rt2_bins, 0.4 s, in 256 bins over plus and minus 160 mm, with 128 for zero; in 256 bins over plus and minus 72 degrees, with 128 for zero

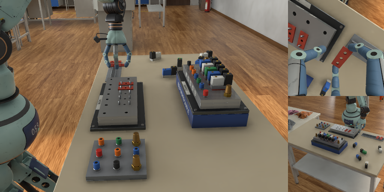R 353 293 908, -1 -20 -98, 6 98 -21, 62, tips 0 -35 146, 37 19 146, -36 19 147. Base. Camera 381 -812 1294, 7 89 -44, 100 -9 -2

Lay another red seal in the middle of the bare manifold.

0 138 50 128 128 129 128 169 128 128 128 128 128 128 128 128 128 128 128 128
